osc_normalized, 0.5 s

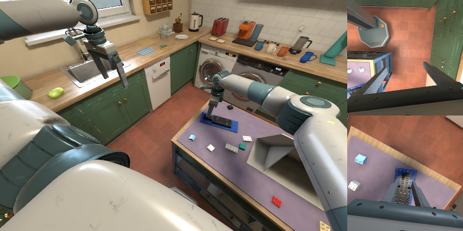R 683 97 941, -1 0 -100, 99 17 -1, 45. L 400 543 1204, 0 0 -100, 0 100 0, 128. Base. Camera 121 42 1536, 54 32 -78, 51 -86 0

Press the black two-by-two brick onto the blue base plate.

[-0.012, -0.332, 0.000, -0.001, -0.004, -0.090, 0.29, -0.001, 0.001, 0.000, 0.000, 0.000, 0.000, -1.00, 0.029, 0.076, 0.088]
